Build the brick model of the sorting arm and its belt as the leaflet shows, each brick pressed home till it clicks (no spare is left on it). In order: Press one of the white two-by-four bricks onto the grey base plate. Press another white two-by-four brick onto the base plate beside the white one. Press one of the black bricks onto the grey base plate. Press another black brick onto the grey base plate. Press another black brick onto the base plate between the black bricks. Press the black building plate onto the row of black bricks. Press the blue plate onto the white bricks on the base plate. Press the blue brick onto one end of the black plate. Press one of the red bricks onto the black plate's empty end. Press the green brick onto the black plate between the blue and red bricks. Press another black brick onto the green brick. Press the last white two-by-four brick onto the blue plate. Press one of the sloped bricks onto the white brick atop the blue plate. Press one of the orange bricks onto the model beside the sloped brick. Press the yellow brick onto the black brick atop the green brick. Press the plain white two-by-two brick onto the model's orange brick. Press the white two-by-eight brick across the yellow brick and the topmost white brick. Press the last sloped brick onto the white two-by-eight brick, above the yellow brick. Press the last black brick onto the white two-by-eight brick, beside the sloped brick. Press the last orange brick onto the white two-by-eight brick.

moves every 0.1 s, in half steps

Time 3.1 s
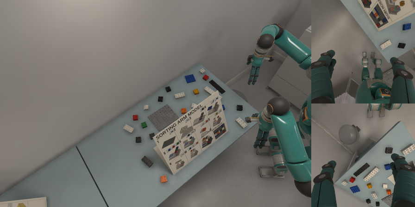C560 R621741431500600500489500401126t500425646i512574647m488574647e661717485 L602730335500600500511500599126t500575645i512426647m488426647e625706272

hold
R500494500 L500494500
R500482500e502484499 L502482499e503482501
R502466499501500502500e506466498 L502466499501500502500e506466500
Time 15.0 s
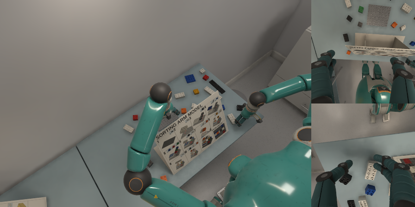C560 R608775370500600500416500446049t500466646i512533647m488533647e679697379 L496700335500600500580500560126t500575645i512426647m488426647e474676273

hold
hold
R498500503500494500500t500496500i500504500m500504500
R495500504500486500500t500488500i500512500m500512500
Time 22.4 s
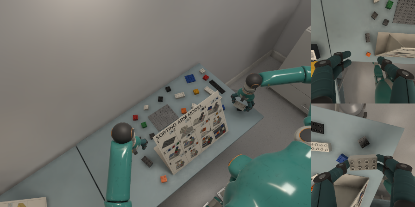C560 R605764390500600500579500439057t500462645i512537646m488537646e678692380 L462714305500600500580500560060t500542646i512464647m488464647e467673232

R510494510500486500500 L474538475t500494499i500506499m500506499
R505496506500492500500 L478532479t500498500i500501500m500501500
R502500504500496500500 L484524485t500494499i500505499m500505499
R502500501 L487516490t500498500i500499500m500499500
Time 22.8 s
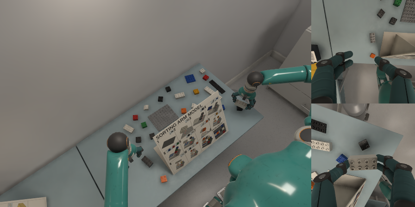C560 R606763391500600500583500445057t500462645i512537646m488537646e679691379 L457721300500600500580500560050t500536645i512468646m488468646e467675227

L494510495
hold
hold
hold
B503501500
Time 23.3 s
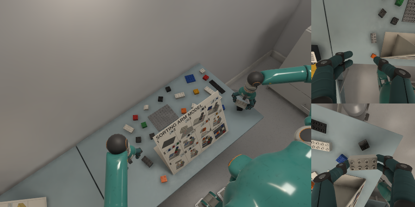C560 R607763391500600500583500445057t500462645i512537646m488537646e679691379 L457723300500600500580500560049t500534645i512468646m488468646e467676227

B514503500
B528507499
B542510499
B551513499
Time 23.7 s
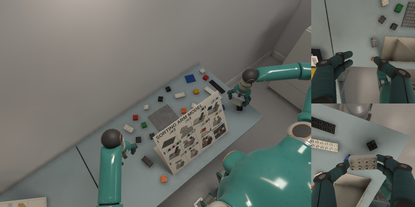C560 R599763398500600500583500445057t500462645i512537646m488537646e671691386 L449722307500600500580500560049t500534645i512468646m488468646e458676234

B555514499
B555514499
B551513499
B541510499
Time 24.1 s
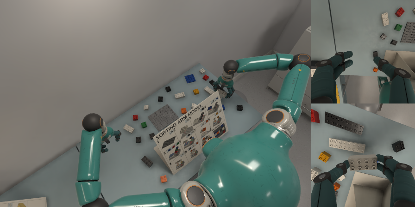C560 R579763413500600500583500444057t500462645i512537646m488537646e652691401 L429723323500600500580500559049t500534645i512468646m488468646e439676249

B528507500
B513503500
hold
hold
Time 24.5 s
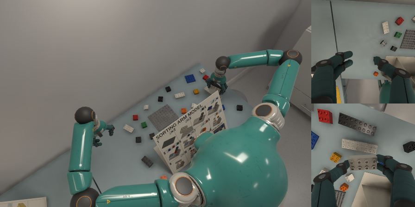C560 R573763419500600500583500444057t500462645i512537646m488537646e646691406 L422723328500600500581500559049t500534645i512468646m488468646e433676255

hold
hold
hold
hold
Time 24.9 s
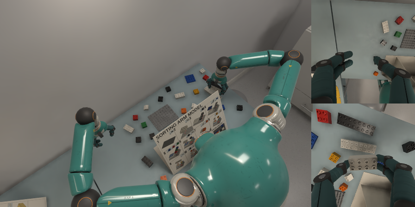C560 R574763418500600500583500444057t500462645i512537646m488537646e646691405 L423723328500600500581500559049t500534645i512468646m488468646e433676254

L501498498
hold
hold
hold
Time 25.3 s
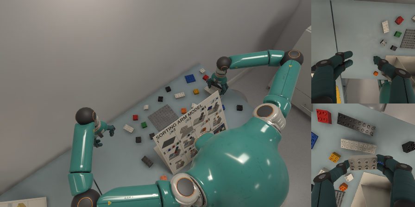C560 R574763418500600500583500444057t500462645i512537646m488537646e646691405 L423723328500600500581500559049t500534645i512468646m488468646e433676254

Re498492499
Re496480499
Re493474500
Re493476500
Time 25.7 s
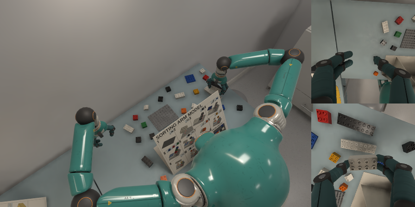C560 R574763418500600500583500444057t500462645i512537646m488537646e645687405 L423723328500600500581500559049t500534645i512468646m488468646e433675255

Re494474498 Le498504499
Re493474500
Re492480501
Re495474496
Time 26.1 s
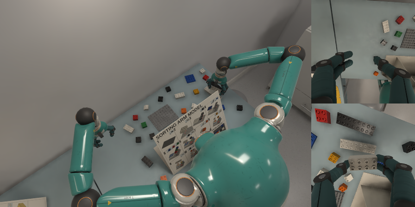C560 R574763418500600500583500444057t500462645i512537646m488537646e644682405 L423723328500600500581500559049t500534645i512468646m488468646e433676255

Re491476498
Re490478500
Re490480500
Re491476498 Le497508500
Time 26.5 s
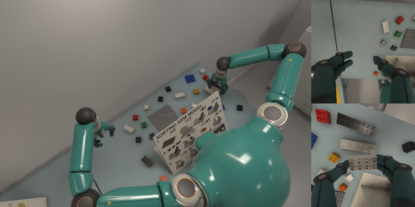C560 R574763418500600500583500444057t500462645i512537646m488537646e642677405 L423723328500600500581500559049t500534645i512468646m488468646e434674254

Re490474497
Re488478499 Le496508502
Re489470494
hold
